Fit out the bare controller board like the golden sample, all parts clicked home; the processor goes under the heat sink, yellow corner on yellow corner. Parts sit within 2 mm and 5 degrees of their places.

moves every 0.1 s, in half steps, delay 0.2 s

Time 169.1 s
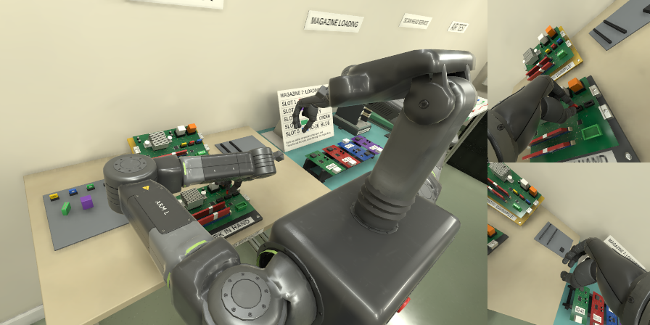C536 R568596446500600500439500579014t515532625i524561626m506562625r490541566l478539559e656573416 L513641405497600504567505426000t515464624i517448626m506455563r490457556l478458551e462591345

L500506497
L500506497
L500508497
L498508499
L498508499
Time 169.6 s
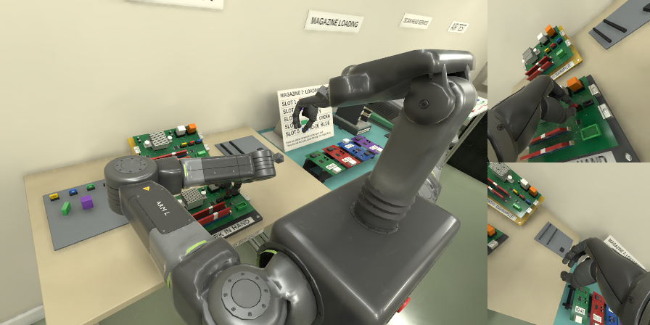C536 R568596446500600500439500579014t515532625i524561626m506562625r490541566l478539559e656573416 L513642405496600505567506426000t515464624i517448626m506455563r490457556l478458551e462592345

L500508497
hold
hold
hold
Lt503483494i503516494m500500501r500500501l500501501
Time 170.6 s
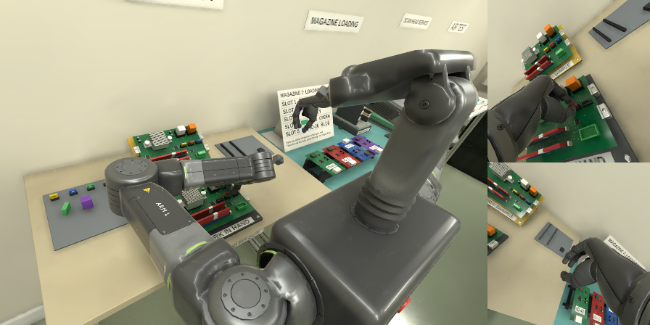C536 R568596446500600500439500579014t515532625i524561626m506562625r490541566l478539559e657573416 L513643405496600505567506426000t515462624i517448626m506455564r490457557l478459552e462593345

L499522494
L498524496
L498520496
L498518496t504476490i505527487
L498512496
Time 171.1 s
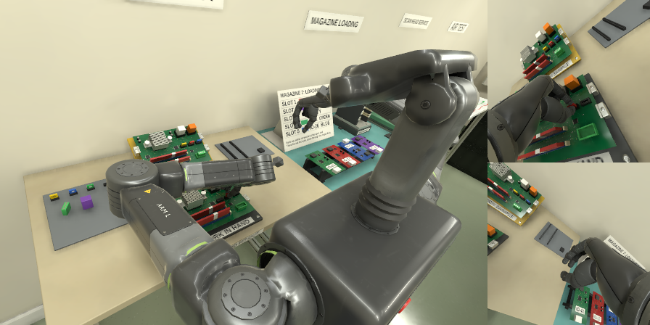C536 R568596445500600500439500579014t515532625i524561626m506562625r490541566l478539559e656573416 L514645405496600506567507426000t514461624i517448626m506455563r489457556l478458551e462594345

L498504496
L498498496
L498494496
L498494496
hold
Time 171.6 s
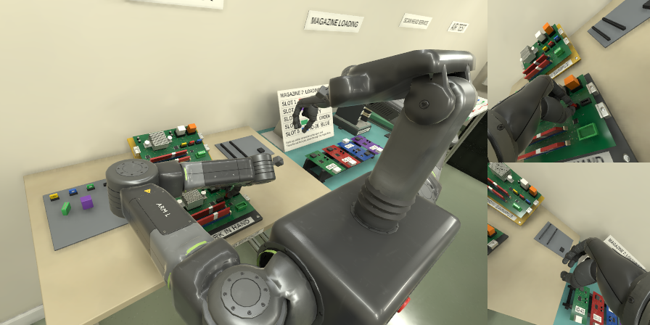C536 R568596446500600500439500579014t515532625i524561626m506562625r490541566l478539559e656573416 L514645405497600505567506426000t514462624i516448626m506455563r489457556l478458551e462594345

hold
L500496497t502487496i503514495
L500498497t500499500i500499500
Lt500501500
Lt500501500i498498500
Lt500501499i499498500
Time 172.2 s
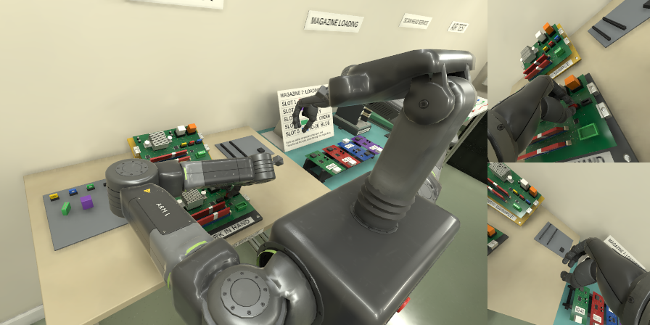C536 R568596446500600500439500579014t515532625i524561626m506562625r490541566l478539559e656573416 L513644405496600505567506426000t514464625i517447626m506455563r489457556l478458551e462594345

L500498497t500502499i499496500
Lt500505499i498487500m500501504r500500503l500502503
Lt501505500i498485500m500502507r500501504l500501503
Lt501502501i499491498m500501509r500502507l501502506
Lt501499501i500500499l500500504
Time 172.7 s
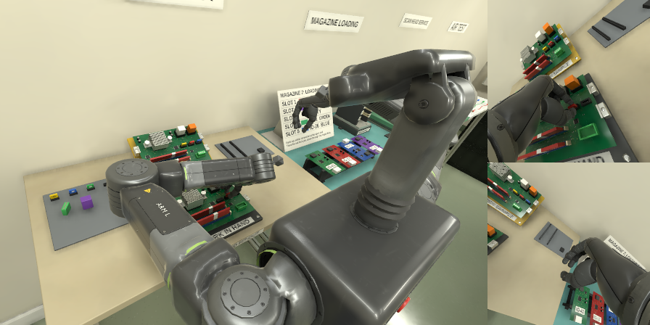C536 R568596446500600500439500579014t515532625i524561626m506562625r490541566l478539559e656573416 L513644405496600504567506426006t514469624i515439626m506457566r490458558l478459553e462594345

L498484499i500503500m500499504r500500504l500500503e500486503
L498460499m500500502r500500502l500500502e499472504
L484438498m500500502r500500502
L455434493i500501500
L417444489r500500502l501500501
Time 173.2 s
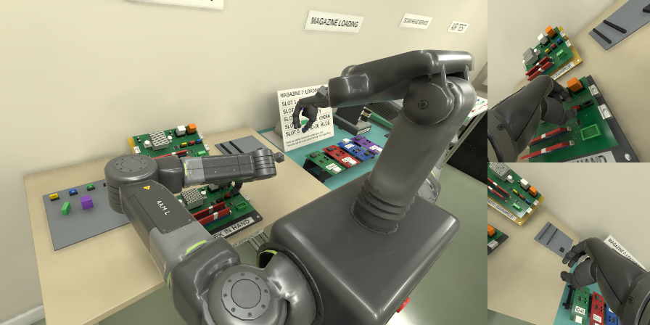C536 R568596446500600500439500579014t515532625i524561626m506562625r490541566l478539559e656573416 L513638405496600505567506426006t515468625i515438626m507457573r490459564l478460558e461590345

L383462484500502500500
L363480484e424484402
L353490484500502500500r500501500l500501501e429488393
L357496485500502500500e442494396
L357498485500504500500e452500399
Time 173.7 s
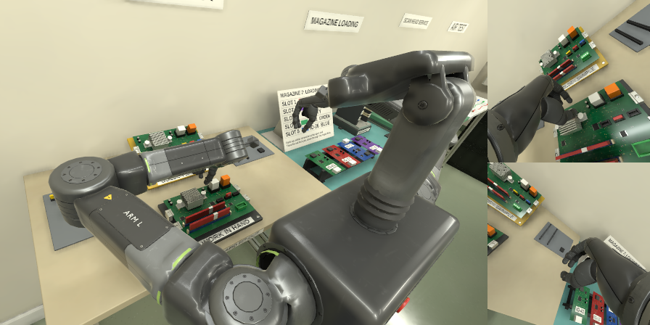C536 R568596446500600500439500579014t515532625i524561626m506562625r490541566l478539559e656573416 L485630402497600504566506425005t515468625i515439626m507457574r490459566l479460559e445585326

L357498485e461502404
L354500482500502500500e471502414
L356498483500502500500e477502419
L354498482e485502432
L356498483502504501500e489502443
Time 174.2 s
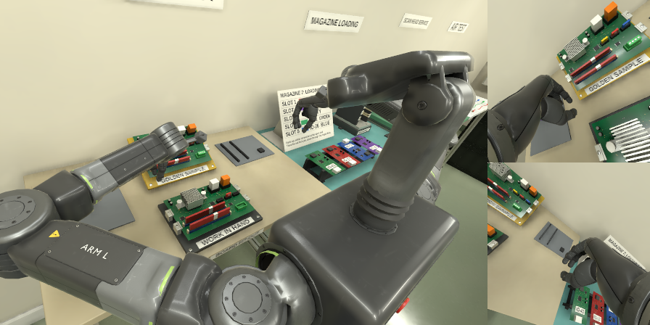C536 R568596446500600500439500579014t515532625i524561626m506562625r490541566l478539559e657574416 L450630398497600504564505423005t515468625i515439626m507457574r490460566l478461560e437585303

L356498483e493502457
L360500484e496502469
L364502485500502500500e498502486
L374510485e500508497
L386516487e501510506
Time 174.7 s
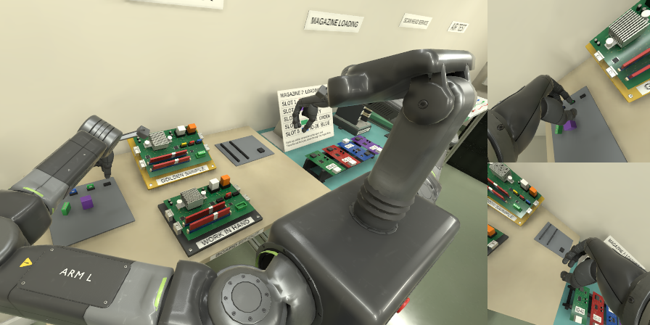C536 R568596446500600500439500579014t515532625i524561626m506562625r490541566l478539559e657573416 L415630394497600504562505422005t515468625i515439626m507457574r490460566l478461560e435585294

L405524489502502501500e501512511
L428536492
L452542493
L472542496
L488532496
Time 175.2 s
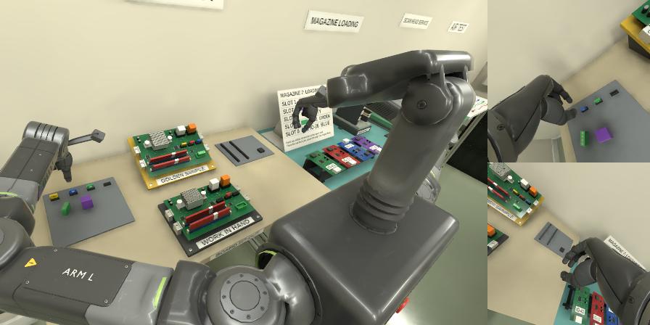C536 R568596446500600500439500579014t515532625i524561626m506562625r490541566l478539559e657573416 L393638392498600504561505421005t515468625i515439626m507457574r490460566l478461560e435589296

L497516498
L501502498
hold
hold
hold
hold
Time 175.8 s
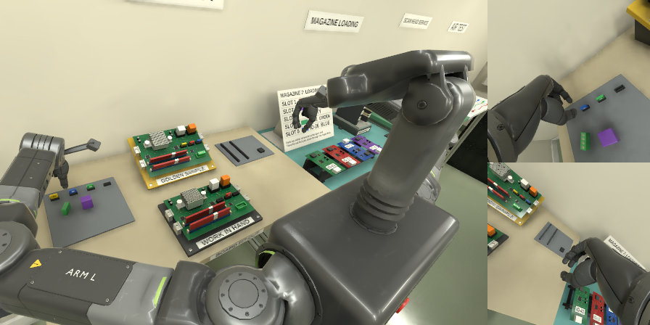C536 R568596446500600500439500579014t515532625i524561626m506562625r490541566l478539559e657573416 L392642392497600504561505421005t515468625i515439626m507457574r490460566l478461560e436591297

L503498500
hold
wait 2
L508508503
L514522508
L515532510
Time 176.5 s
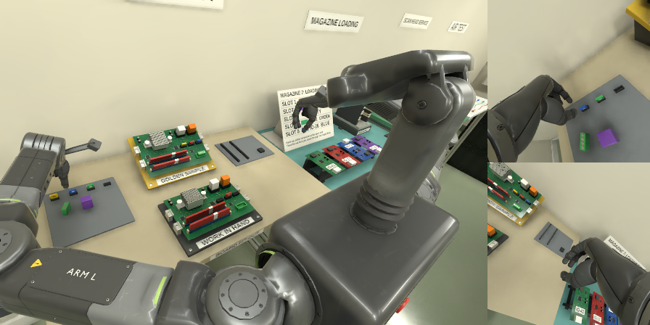C536 R568596446500600500439500579014t515532625i524561626m506562625r490541566l478539559e657573416 L392643392497600504561505421005t515468625i515439626m507457574r490460566l478461560e436591297

L511532506
L504528501
L501520498
L500510497
hold
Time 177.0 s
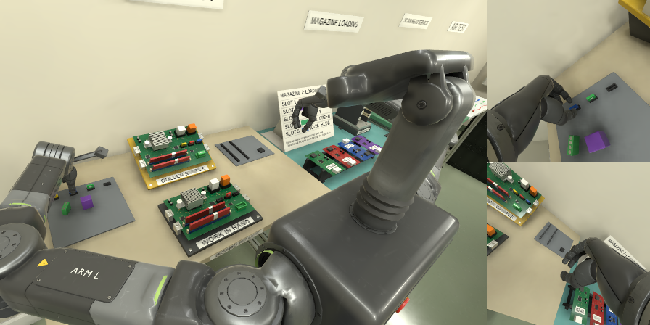C536 R568596446500600500439500579014t515532625i524561626m506562625r490541566l478539559e657573416 L394650394497600504561505421005t515468625i515439626m507457574r490460566l478461560e436594299

L501498498
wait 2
Lt500494500i501506500
hold
Lt500494500i501506500
Lt500494500i501506500
Lt500497499
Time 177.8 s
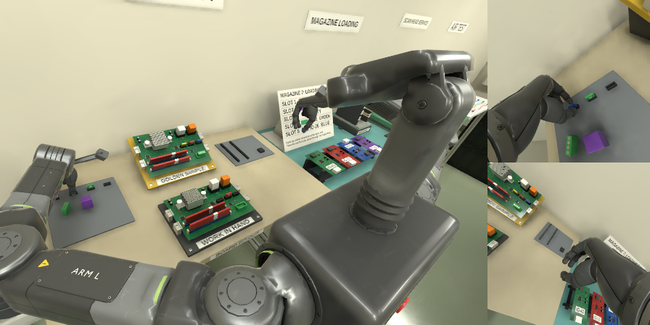C536 R568596446500600500439500579014t515532625i524561626m506562625r490541566l478539559e657573416 L394651394497600504561505421000t515463625i516443626m507457574r490460566l478461560e436595299

Lt500495498i501506498l501500499
Lt500491496i501510496m500500497r500500497l501500497
Lt501489496i501509496
Lt501488496i501510496m500500497r500500497
L501494498m500500497r500500497l501499497
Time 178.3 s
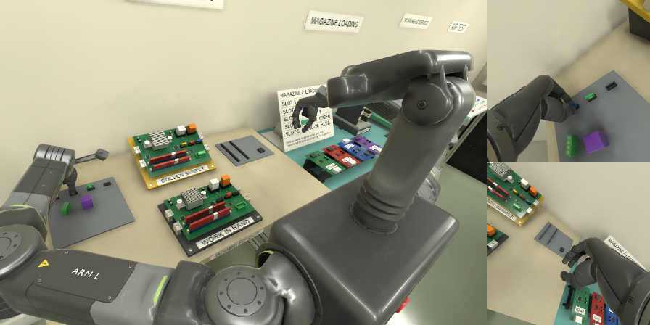C536 R568596446500600500439500579014t515532625i524561626m506562625r490541566l478539559e657573416 L394651394497600504561505421000t515462624i516446626m507457572r490460564l479461558e436595299

L501476498m500500497
L501454498m500500497r500500497
L508428499m500500497r500499497l500500498e495466493
L523416500
L559414506500498500500t502490497m500500497r500499497l500500498
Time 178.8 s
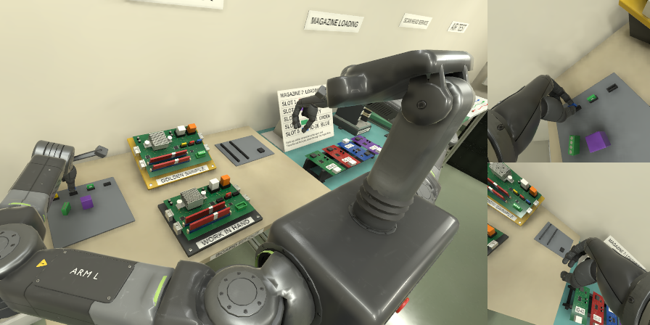C536 R568596446500600500439500579014t515532625i524561626m506562625r490541566l478539559e657573416 L394646394497600504561505421000t515461624i516446626m507457568r490460560l479460554e436591298

L597426510
L623450512
L639472514502498501500m500499498r500499499l500499499e500484503
L646488515e502488517
L647496516e505492529
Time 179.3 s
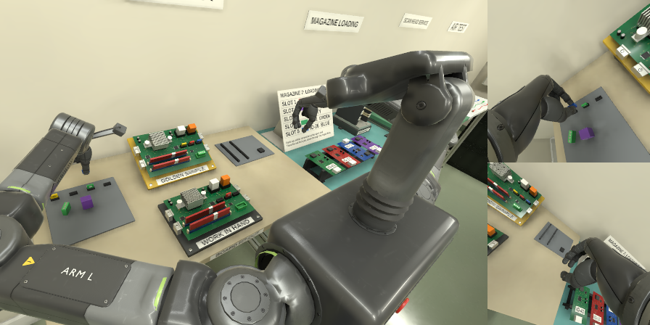C536 R568596446500600500439500579014t515532625i524561626m506562625r490541566l478539559e657573416 L414629396497600505562506422000t515461624i516446626m507457565r490459557l479460552e435585296

L646500515500498500500m500499499r500499499l500499499
L644498517
L647500516500498500500
L643498515501498498500e524496577
L644498514503496500500e530494585
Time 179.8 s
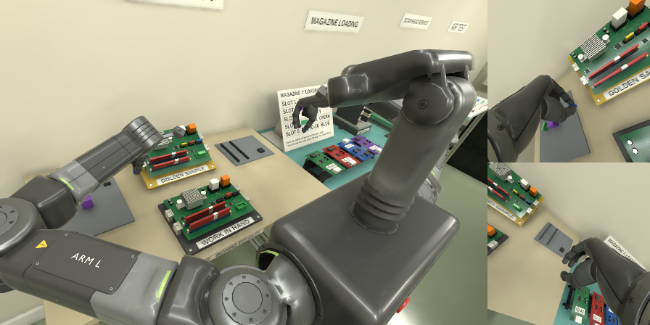C536 R568596446500600500439500579014t515532625i524561626m506562625r490541566l478539559e657573416 L450628401495600506563508423000t515461624i516446626m507455563r490458556l478458551e438584307

L646498515e540494595
L646500515e554498606
L644500514500498500500e563498605
L637500513
L633504512500498500500
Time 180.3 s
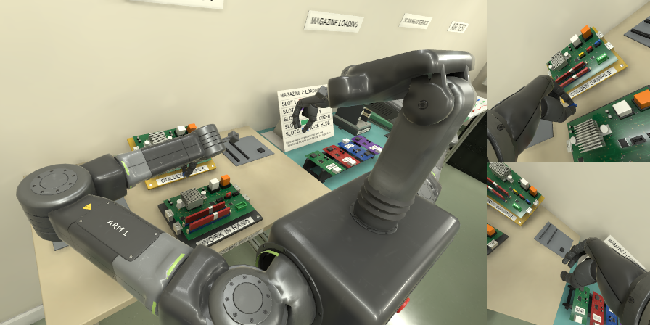C536 R568596446500600500439500579014t515532625i524561626m506562625r490541566l478539559e657573416 L485628405495600507565509425000t515461624i516446626m507455563r490458556l478458551e448584330

L615512512
L602518509
L576528506e557514550
L556538503502500501500e546516536
L532540502
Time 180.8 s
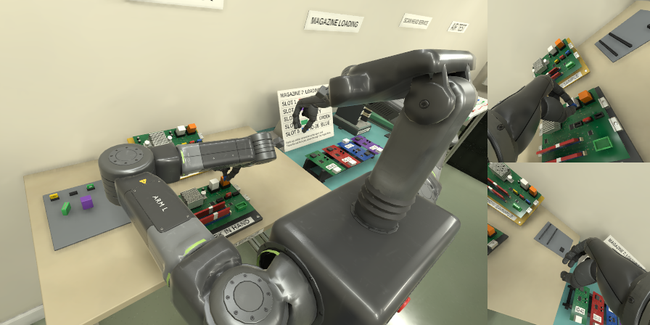C536 R568596446500600500439500579014t515532625i524561626m506562625r490541566l478539559e656573416 L514631409494600507566509425000t515461624i516446626m507455563r490458556l478458551e465587349

L514536498
L501526498
L500516497
hold
L500502497
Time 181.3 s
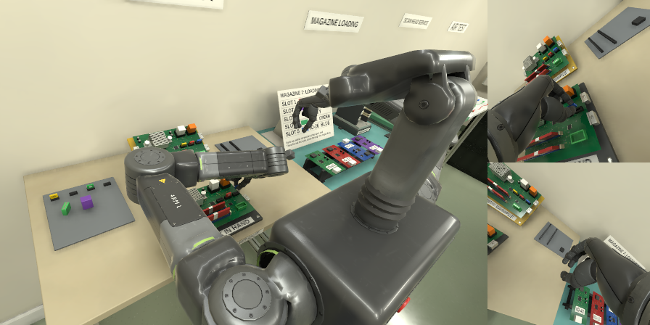C536 R568596446500600500439500579014t515532625i524561626m506562625r490541566l478539559e656573416 L520640410494600508566510426000t515461624i516446626m507455563r490458556l478458551e469591351

hold
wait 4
L498500496
hold
L498498496
hold
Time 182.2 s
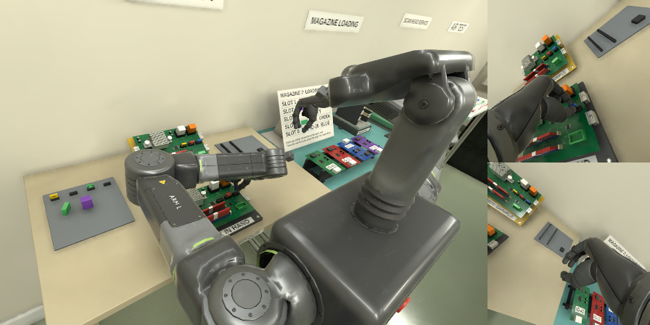C536 R568596446500600500439500579014t515532625i524561626m506562625r490541566l478539559e656573416 L520641409494600508566510426000t515461624i516446626m507455563r490458556l478458551e469591351

hold
L500500497
L500504497
L500506497
L500506497
L498506499
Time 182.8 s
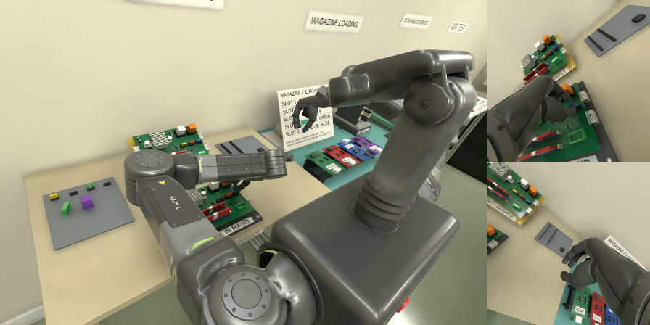C536 R568596446500600500439500579014t515532625i524561626m506562625r490541566l478539559e656573416 L520642409494600507566510426000t515461624i516446626m507455563r490458556l478458551e468592351

L498506499
L498506499
L500508497
hold
hold
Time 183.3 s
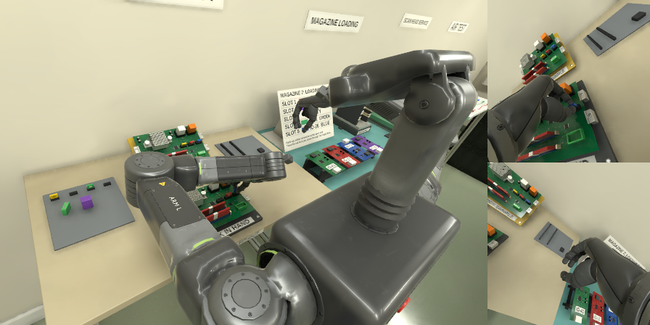C536 R568596446500600500439500579014t515532625i524561626m506562625r490541566l478539559e656573416 L520643409494600508566510426000t515461624i516446626m507455563r490458556l478458551e469592351

hold
Lt503483494i503516494m500501501r499499501l501500501
Lt504475490i505524489
L498508496t504474489i505525488r500499500
L498512496i505526487m500500499
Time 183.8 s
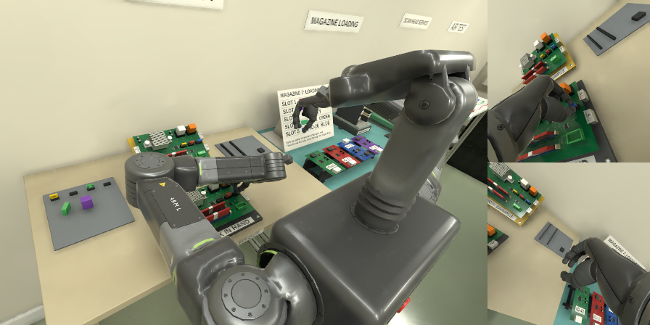C536 R568596446500600500439500579014t515532625i524561626m506562625r490541566l478539559e656573416 L520643409494600508566510426000t515460624i517446626m507455564r490457557l478458551e469593351

L498518496l500500499
L498520496
L498522496
L498524496
L498520499
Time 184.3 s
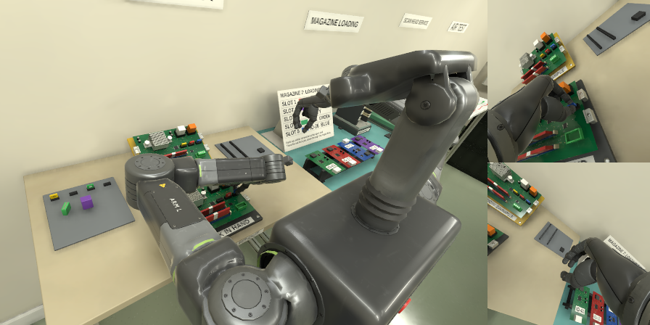C536 R568596445500600500439500579014t515532625i524561626m506562625r490541566l478539559e656573416 L520645409494599508566510426000t515460624i516446626m507455563r490457556l478458551e469594351

hold
L497512498
L497504498
L497498498
L498494499t503475489e500490503
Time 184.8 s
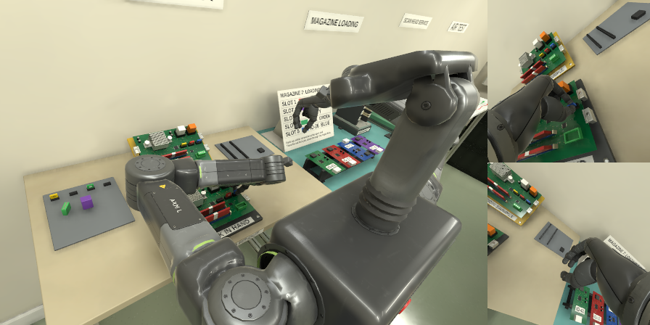C536 R568596445500600500439500579014t515532625i524561626m506562625r490541566l478539559e656573416 L520645409494599508566510426000t515460624i516446626m507455563r490457556l478458551e469594351

hold
hold
hold
hold
Lt502480492i504520491
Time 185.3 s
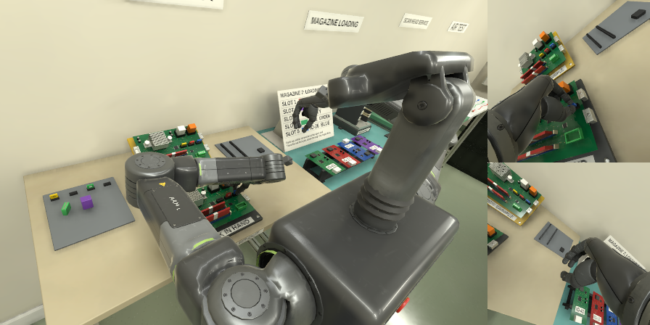C536 R568596446500600500439500579014t515532625i524561626m506562625r490541566l478539559e656573416 L520644409494600507566510425000t515460624i516446626m507455563r490457556l478458551e469593351

Lt500493498i501507498
Lt500501500i500499500
Lt500501500i500499500
Lt500501500i500498500
Lt500502500i500498500
Lt500504499i499495499m500500502r500501501l500501501
Lt500505499r500500503
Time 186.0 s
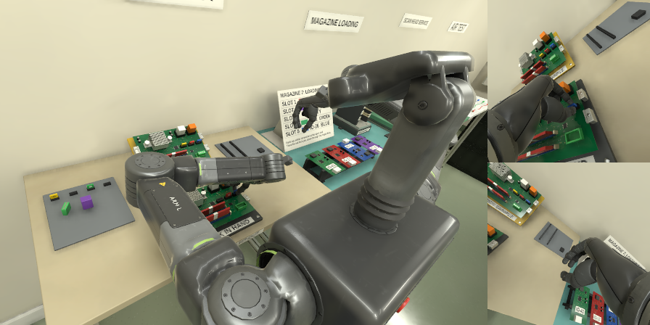C536 R568596446500600500439500579014t515532625i524561626m506562625r490541566l478539559e656573416 L520644409494600508566510426000t515463625i516444626m507455563r490457556l478458551e469593351

Lt500503500m500501507r500501504l500501504
Li500499500m500501504r500503505l500501503
L500484497i500499500m499501507r500502506l501501506
L500460497m499500505
L484440495m500500505r500499503l501501504
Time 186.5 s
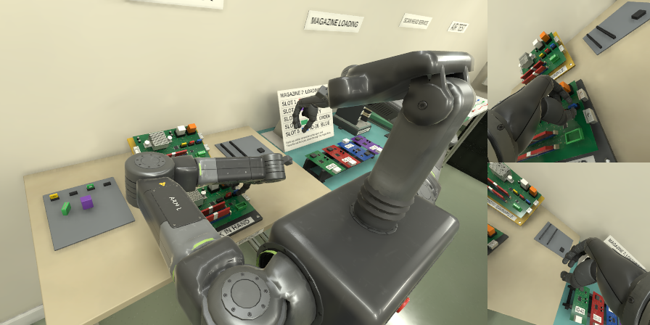C536 R568596446500600500439500579014t515532625i524561626m506562625r490541566l478539559e656573416 L520644409494600507566510426005t515467625i516439625m507457569r490460562l478460555e469592351

L452434490r500500502l500500502
L411444484e434464445
L379464476498502499500l500500501e415474421
L361482473e410484401
L357494472498502499500e417496395
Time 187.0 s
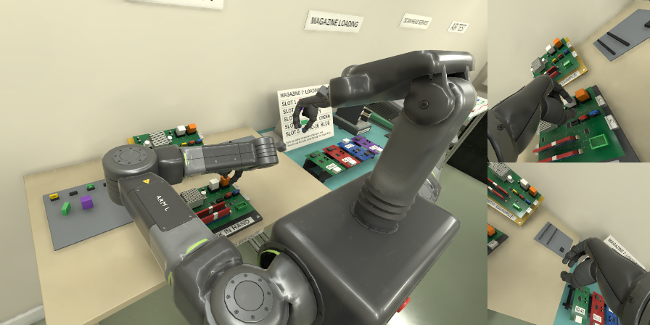C536 R568596446500600500439500579014t515532625i524561626m506562625r490541566l478539559e656573416 L505631407494600508566510425005t515467625i516439625m507457574r490460566l479461559e457585341

L357494475e428496390
L356500473498502499500e438500388
L356498473e451500393
L356498473498502499500e462500399
L353498471e470500403
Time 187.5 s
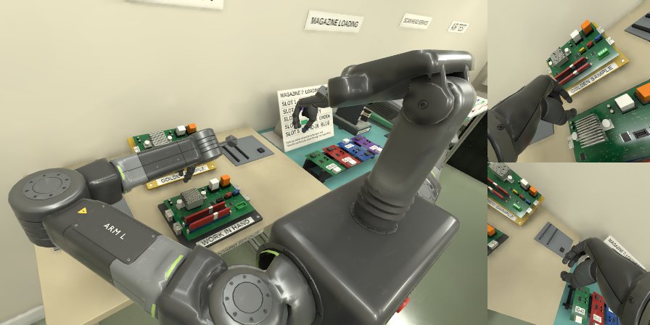C536 R568596446500600500439500579014t515532625i524561626m506562625r490541566l478539559e657573416 L470630400495600506564508424005t515467625i516439625m507457574r490460566l479461560e440584315

L354498472500502500500e478500412
L353498471500502500500e485502422
L357498475498504499500e491502437
L356498473e494500452
L356500473e497502462
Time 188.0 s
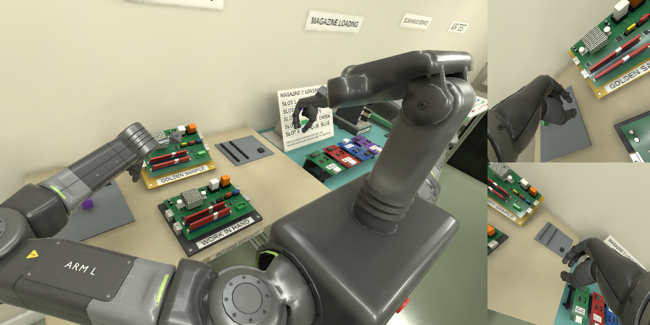C536 R568596446500600500439500579014t515532625i524561626m506562625r490541566l478539559e657573416 L434630394496600505563506423005t515467625i516439625m507457574r490460566l479461560e435584294

L359500473500502500500e498502473
L360500474
L370508474
L383516477
L405526482499502502500
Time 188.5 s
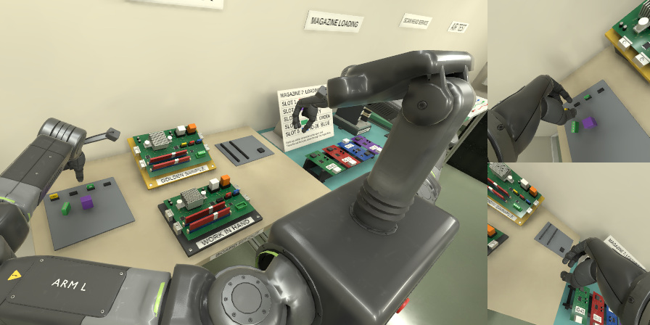C536 R568596446500600500439500579014t515532625i524561626m506562625r490541566l478539559e657573416 L400631388497600504562505421005t515467625i516439625m507457574r490460566l479461560e435585289

L425536485
L451542492
L472542493
L490534497
hold
